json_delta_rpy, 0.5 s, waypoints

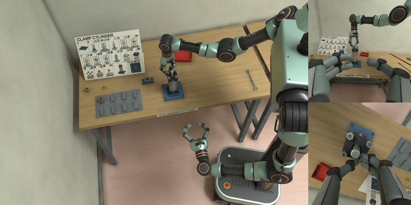R 622 -262 1040, 0 0 -100, 70 72 0, 1, tips 0 -9 146, 12 9 147, -12 10 147. L 422 95 1080, 37 -92 11, -93 -37 0, 29, tips 0 24 129, 12 -23 131, -12 -23 131. Base. Camera 371 761 2317, 19 -52 -84, -97 -21 -9

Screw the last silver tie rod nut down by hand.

{"right": {"position": {"x": 0.5, "y": 0.4, "z": 1.0}, "rotation": {"roll": -0.1, "pitch": -0.3, "yaw": -30.0}, "grip": 0.00, "thumb": {"thumb_x": 0.0, "thumb_y": 0.3, "thumb_z": -0.4}, "index": {"index_x": 0.0, "index_y": -0.2, "index_z": -0.5}, "middle": {"middle_x": 0.0, "middle_y": -0.7, "middle_z": -0.5}}, "left": {"position": {"x": 0.2, "y": -0.2, "z": -0.1}, "thumb": {"thumb_x": 0.0, "thumb_y": 0.7, "thumb_z": 0.2}, "index": {"index_x": 0.0, "index_y": -0.2, "index_z": -0.4}, "middle": {"middle_x": 0.0, "middle_y": 0.1, "middle_z": -0.4}}, "base": {"forward": 0.5, "left": 0.1, "turn_left": 0.0}}
